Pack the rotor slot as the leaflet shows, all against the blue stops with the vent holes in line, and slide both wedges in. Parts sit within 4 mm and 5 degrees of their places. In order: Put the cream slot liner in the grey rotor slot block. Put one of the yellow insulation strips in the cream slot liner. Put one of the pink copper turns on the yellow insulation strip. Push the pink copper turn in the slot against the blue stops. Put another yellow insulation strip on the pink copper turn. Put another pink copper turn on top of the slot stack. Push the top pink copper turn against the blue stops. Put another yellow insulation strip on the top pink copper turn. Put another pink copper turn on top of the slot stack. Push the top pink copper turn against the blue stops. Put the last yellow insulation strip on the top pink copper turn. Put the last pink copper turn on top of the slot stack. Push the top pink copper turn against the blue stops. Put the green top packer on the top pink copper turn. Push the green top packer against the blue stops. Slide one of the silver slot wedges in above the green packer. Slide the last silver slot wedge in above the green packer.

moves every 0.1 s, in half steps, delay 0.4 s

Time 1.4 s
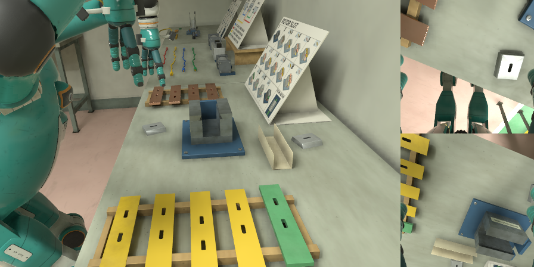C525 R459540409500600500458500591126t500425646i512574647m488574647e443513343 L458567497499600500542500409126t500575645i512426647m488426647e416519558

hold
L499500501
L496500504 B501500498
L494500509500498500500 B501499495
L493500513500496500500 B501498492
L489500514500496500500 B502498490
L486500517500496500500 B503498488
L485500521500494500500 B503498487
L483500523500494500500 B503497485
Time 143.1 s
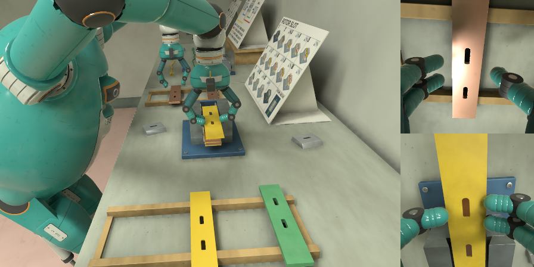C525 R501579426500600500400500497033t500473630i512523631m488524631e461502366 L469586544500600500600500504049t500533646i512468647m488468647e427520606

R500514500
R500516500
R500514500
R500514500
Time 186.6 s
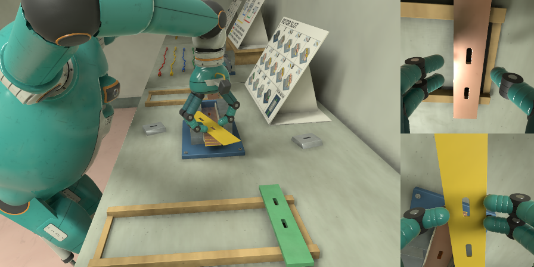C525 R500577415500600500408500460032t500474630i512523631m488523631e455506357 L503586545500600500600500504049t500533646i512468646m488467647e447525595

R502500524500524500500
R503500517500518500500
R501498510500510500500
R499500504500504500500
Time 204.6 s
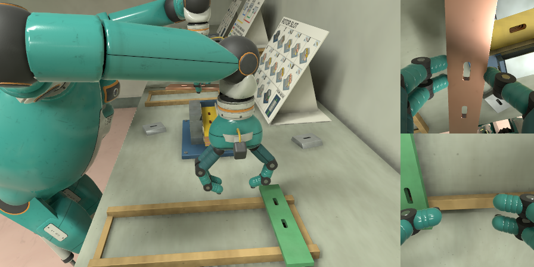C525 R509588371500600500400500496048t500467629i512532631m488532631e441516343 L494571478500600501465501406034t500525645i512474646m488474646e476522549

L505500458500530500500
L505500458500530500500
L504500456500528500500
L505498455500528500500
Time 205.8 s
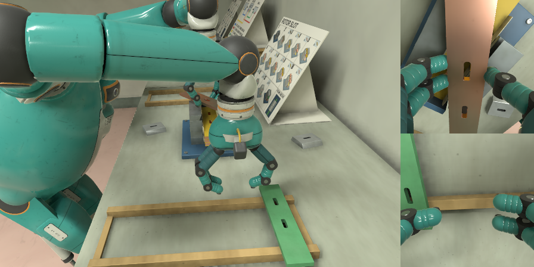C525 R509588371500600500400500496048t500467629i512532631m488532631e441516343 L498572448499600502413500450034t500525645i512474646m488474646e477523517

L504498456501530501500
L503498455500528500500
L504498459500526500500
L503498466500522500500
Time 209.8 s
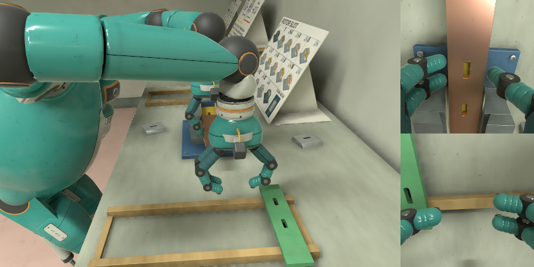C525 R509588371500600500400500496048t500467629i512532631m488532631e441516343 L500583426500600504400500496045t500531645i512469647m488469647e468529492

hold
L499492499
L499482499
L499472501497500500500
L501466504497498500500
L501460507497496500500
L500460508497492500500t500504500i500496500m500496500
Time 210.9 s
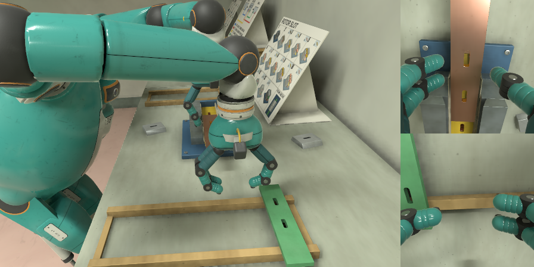C525 R509588371500600500400500496048t500467629i512532631m488532631e441516343 L500575427500600502400500495049t500533645i512468647m488468647e469525493

L492498531501468501500
L490498533501466501500t500501500
R501500504 L490498533500466500500
R500500511 L490500533500466500500
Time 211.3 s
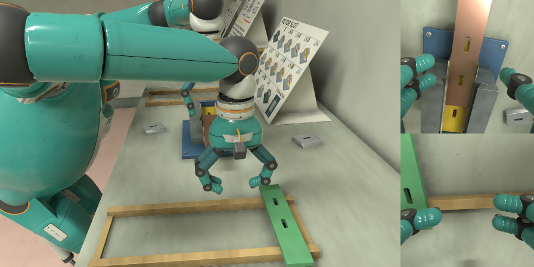C525 R509588371500600500400500496048t500467629i512532631m488532631e441516343 L499570431500600500402500479071t500545645i512457647m488457647e472522501

R500500523 L492500531500466500500
R499498533 L492500531500466500500
R499498541 L492500531501464501500
R500500548 L492498531500464503500
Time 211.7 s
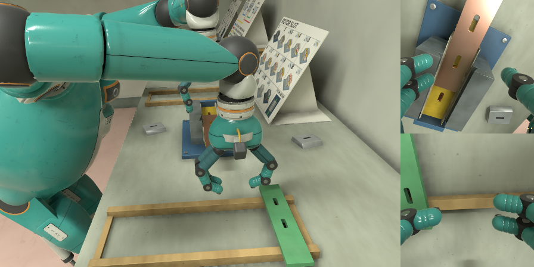C525 R510588371500600500400500496048t500467629i512532631m488532631e441516344 L497569437500600500409500458072t500545645i512456647m488456647e474522508

R499500550 L493498533499466501500
R496498550e517496511 L493498533500466500500
R496498550 L493498533500466500500
R497500548 L492498531500466500500
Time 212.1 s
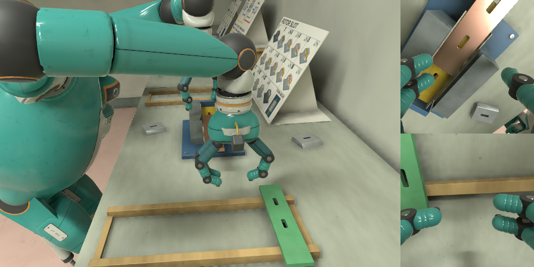C525 R509587378500600500400500496048t500467629i512532631m488532631e444514345 L495569444500600500424500435072t500545645i512456647m488456647e476521516

R500498548 L492498534500466500500
R499500544 L492500534501466501500
R499500533 L490500533501466501500
R500500523 L489498531500466500500
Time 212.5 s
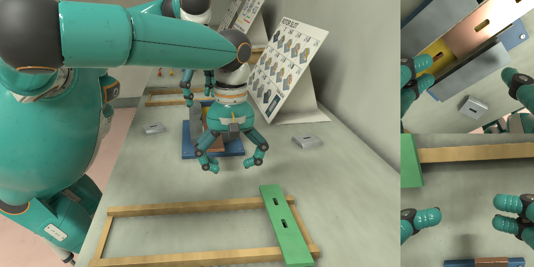C525 R509587389500600500400500496048t500467629i512532631m488532631e448513348 L493569451500600500443500418072t500546645i512456647m488456647e477521524

R500500520 L490498530500466500500
R499500521 L490500530500466500500
R497500520 L490500530501466501500
R497500520 L489500531501464501500
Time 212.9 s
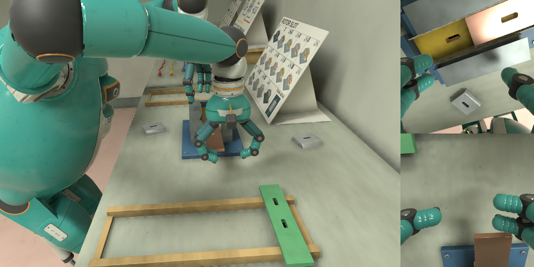C525 R508587398500600500400500496048t500467629i512532631m488532631e452511352 L491569458500600500466500406072t500545645i512456647m488456647e478520531

R499498521 L490500533500464500500
R500498523 L492500531500464500500
R500500523 L490502530500464500500e493490530
R502500521e511502508 L490504530500462500500e492490531
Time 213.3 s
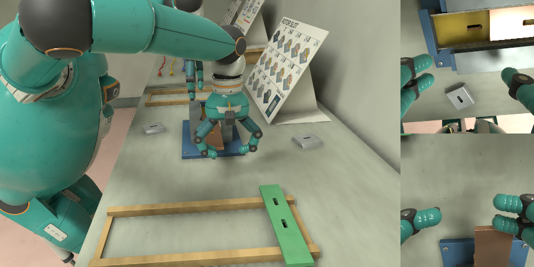C525 R508587402500600500400500496048t500467629i512532631m488532631e454509355 L489569465500600500495500400072t500546645i512456647m488456647e477519540

R500500520 L489504528500462500500
R500502520 L489506528501464501500
R499500521 L489504526500466500500
R499500521 L487504524500466500500
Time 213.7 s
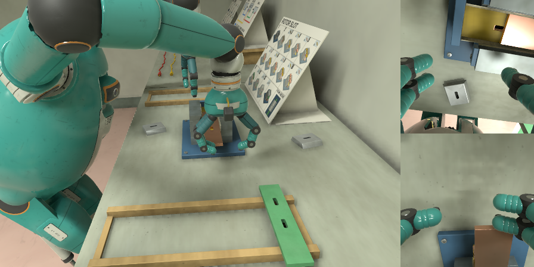C525 R508587407500600500400500496048t500467629i512532631m488532631e457509357 L487569472500600500522500403072t500546645i512456647m488456647e475517547

R500500520 L489504523499468501500
R500500520 L492504523499468501500
R500500520 L492504523500468500500
R499500521 L490506521501468501500
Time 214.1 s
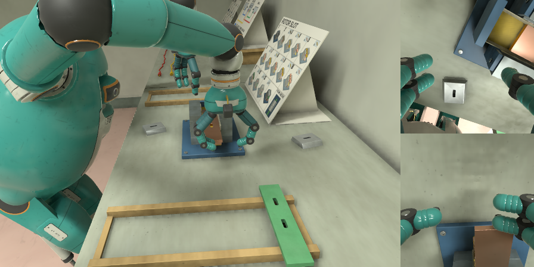C525 R508587411500600500400500496048t500467629i512532631m488532631e458509359 L485570477500600500545500411072t500546645i512456647m488456647e474517551

R499500518m500500499 L489506523501468501500
R500500514 L489506523500468500500
R500500511 L487506521500468500500
R501498510 L489508520500468500500
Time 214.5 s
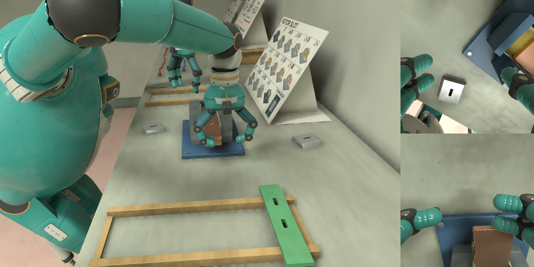C525 R508587415500600500400500496048t500467629i512532631m488532631e460508361 L483571482500600499566499424072t500546645i512456647m488456647e473517556

R500500508 L487508521500466500500
R501500507 L487506524500466500500e487490521
R500500506m500500501 L489506523500466500500
L487506521500466500500
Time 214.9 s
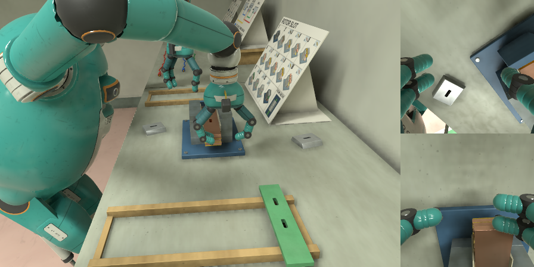C525 R508587418500600500400500496048t500467629i512532631m488532630e462507364 L480572487500600500584500445072t500546645i512456647m488456647e470516562

R499500501 L487506521500466500500
L489508520501466501500
L489508520501466501500
L489506520500466500500
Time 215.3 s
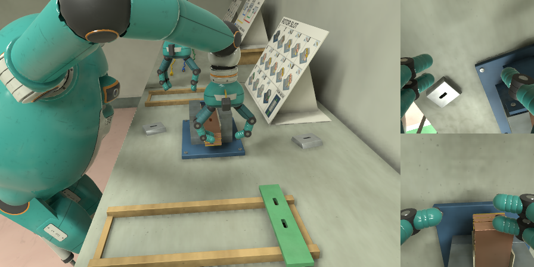C525 R508587420500600500400500496048t500467629i512532631m488532630e463507364 L478574492501600500595499468072t500546645i512456647m488456647e468515567

L487508521500466500500
L487508521500466500500
L487508521500466500500
L487508521500468500500
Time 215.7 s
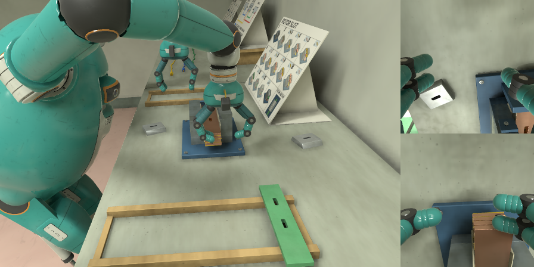C525 R508587420500600500400500496048t500467629i512532631m488532631e463507364 L475575496500600500600500491072t500546645i512456647m488456647e466514570

L489508517500472500500
L492506514499476501500
L494504511500480500500e490492510
L496502507500486500500
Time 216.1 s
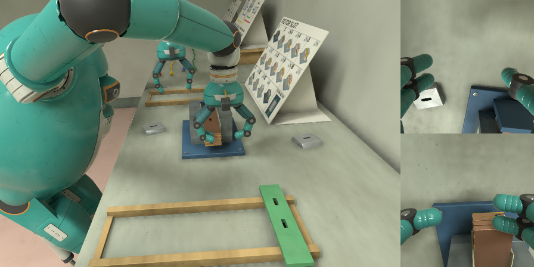C525 R508587420500600500400500496048t500467629i512532631m488532631e463507364 L472577501501600500598499520072t500546645i512456647m488456647e462514576

L497502503
L499502501
hold
hold
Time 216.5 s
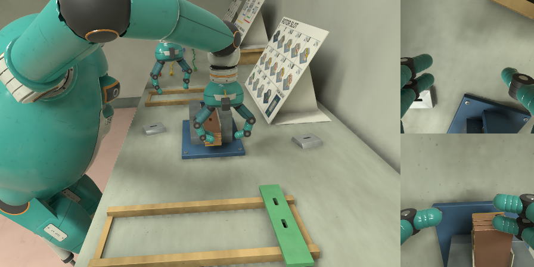C525 R508587420500600500400500496048t500467629i512532631m488532631e463506364 L470578504501600500593499536072t500546645i512456647m488456647e460513578

R500498497
R501498490
R501496482
R503494475
